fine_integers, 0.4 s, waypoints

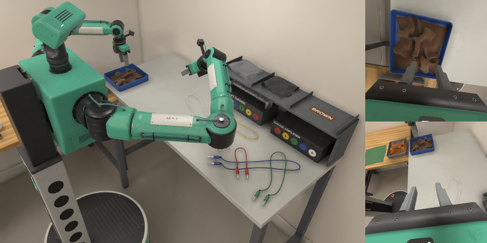R 582 -99 1136, -4 77 -63, 100 2 -3, 43. L 532 414 983, 7 -1 -100, 0 -100 1, 44. Base. Camera -242 -1069 1891, 49 60 -64, 77 -63 0
58228,-9908,113594,-16808,-16868,-7597,4316,53172,41428,98328,31266,-25,1087,4433,0,0,0

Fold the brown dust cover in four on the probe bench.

58211,-9903,113611,-16775,-16903,-7603,4316,51764,43192,96644,31267,-87,1041,4433,-24,82,0
